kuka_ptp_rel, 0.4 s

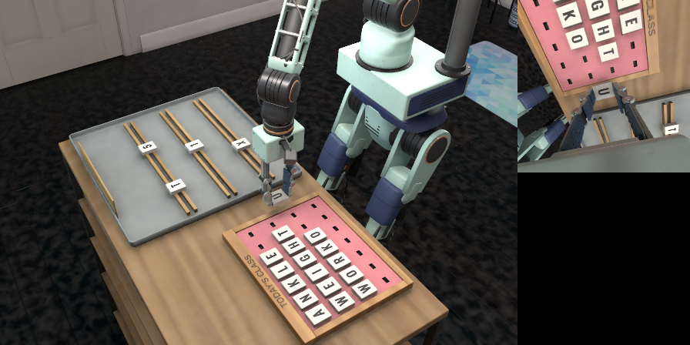R joints -12 36 11 110 -12 35 -59, 465 164 83, 0 0 -100, 100 0 0, 41. Torso joints 407. Base. Camera 976 943 957, -38 -65 -66, -85 52 -1

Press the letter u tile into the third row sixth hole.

PTP_REL {A1 -7.89, A2 1.51, A3 -0.20, A4 -0.86, A5 -0.40, A6 -0.65, A7 7.95}
GRIP(29.9)
